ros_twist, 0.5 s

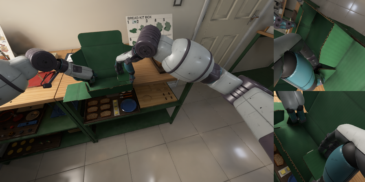R 699 -64 950, 5 2 -100, 85 52 5, 78, tips 21 10 153, 30 111 154, 6 106 154. L 776 155 895, 52 2 -85, 7 100 6, 0, tips 21 -49 152, 28 -66 153, 6 -67 153. Base. Camera 231 -19 1319, 67 -16 -73, -23 -97 0

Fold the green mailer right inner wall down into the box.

right_twist: {linear: {x: -0.009, y: 0.013, z: -0.026}, angular: {x: 0.20, y: -0.39, z: -0.26}}
right_gripper: {position: 0.092}
right_thumb: {thumb_x: 0.000, thumb_y: -0.011, thumb_z: 0.000}
right_index: {index_x: 0.000, index_y: 0.003, index_z: 0.000}
right_middle: {middle_x: 0.001, middle_y: 0.019, middle_z: -0.001}
left_twist: {linear: {x: 0.000, y: 0.000, z: 0.000}, angular: {x: 0.00, y: 0.00, z: 0.00}}
left_gripper: {position: 0.000}
left_thumb: {thumb_x: 0.000, thumb_y: 0.000, thumb_z: 0.000}
left_index: {index_x: 0.000, index_y: 0.000, index_z: 0.000}
left_middle: {middle_x: 0.000, middle_y: 0.000, middle_z: 0.000}
cmd_vel: {linear: {x: 0.000, y: 0.000}, angular: {z: 0.000}}
